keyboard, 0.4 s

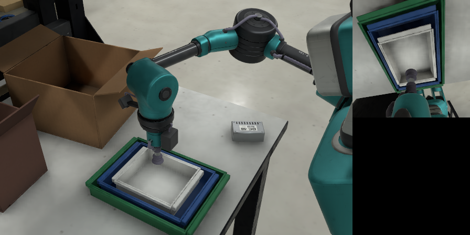R -40 553 587, 0 100 0, 51 0 86, 40. Camera 642, 0 60 80, 100 0 0

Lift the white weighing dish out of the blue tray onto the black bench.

> a1 f20
